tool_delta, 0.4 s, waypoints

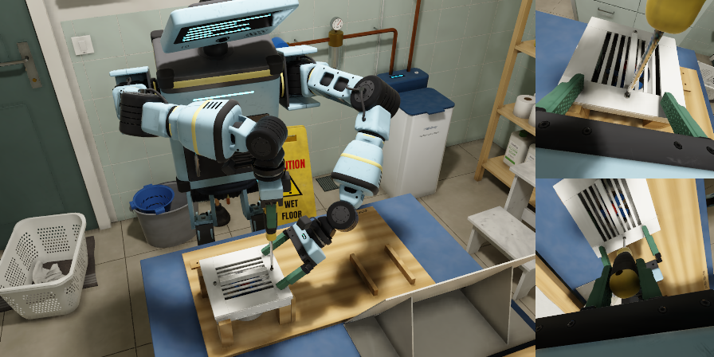R -18 699 819, 0 100 0, -10 0 99, 33. L -14 857 816, -81 53 -26, -30 0 95, 109. Base. Camera 988, -2 59 81, 100 3 0

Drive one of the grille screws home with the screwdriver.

R498499493500499486467 L494500503500499500500 B500500500
